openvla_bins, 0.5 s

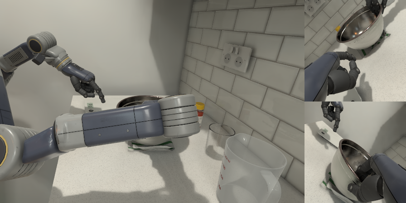R -14 82 560, -12 68 73, -17 -74 65, 0, tips 17 39 124, 21 53 126, 5 49 124, -12 49 121, -27 52 109. L -239 -4 710, 6 93 37, -100 7 -1, 0, tips 33 -78 95, 29 -110 121, 5 -40 64, -10 -37 59, -22 -37 55. Camera 371, 11 -93 -36

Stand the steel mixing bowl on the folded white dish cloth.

128 129 128 126 128 128 16 129 96 145 131 156 140 128 138 132 128 134 129 127 134 129 128 128 128 128 128 128 0 128 128 128 128 128 128 128 128 128 128 128 128 128 128 128
